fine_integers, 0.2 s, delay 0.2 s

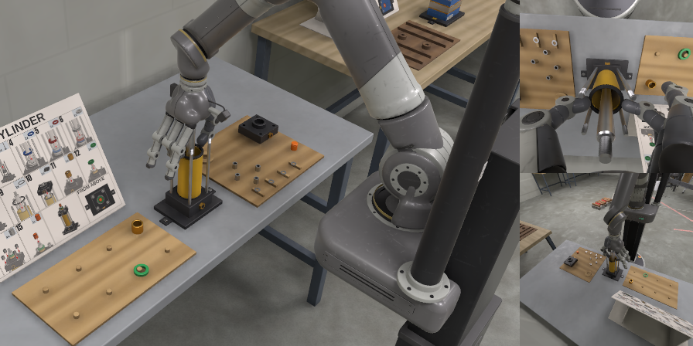R 589 32 175, 1 -1 -100, 0 100 -1, 50, tips 0 -38 161, 30 100 173, 0 35 162, -30 100 173. Base. Camera -253 967 1101, 44 -65 -62, -78 -62 10
58864,3213,17497,47,31359,-110,5008,0,-3790,16124,3034,10036,17332,0,3548,16220,-3034,10015,17349,0,0,0

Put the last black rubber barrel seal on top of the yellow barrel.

58888,3268,17121,35,31333,-169,3503,0,-3737,16068,3034,10043,17325,0,3355,16170,-3034,10009,17319,1,-3,0
